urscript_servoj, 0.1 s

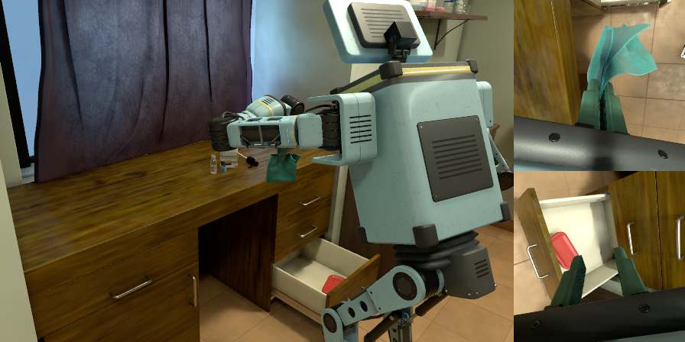R joints 10 50 -42 111 -8 -24 -40, 332 -223 605, 61 37 -70, 66 24 71, 36. L joints 103 40 -78 120 69 -95 -11, 471 151 911, 24 0 -97, -97 -3 -24, 4. Torso joints 403. Base. Camera -731 931 1399, 81 -46 -36, -48 -88 4
servoj([0.1819, 0.8640, -0.7256, 1.9405, -0.1473, -0.4122, -0.7046]) # right
rq_move(172) # right
servoj([1.7971, 0.6996, -1.3548, 2.1016, 1.1976, -1.6576, -0.1923]) # left
rq_move(245) # left
set_torso([0.403])
set_base([0.000, 0.000, 0.0000])

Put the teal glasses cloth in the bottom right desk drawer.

servoj([0.1824, 0.8658, -0.7258, 1.9375, -0.1454, -0.4072, -0.7037]) # right
servoj([1.7988, 0.6940, -1.3564, 2.0982, 1.1977, -1.6609, -0.1913]) # left
rq_move(244) # left
set_base([0.011, -0.025, -0.0428])
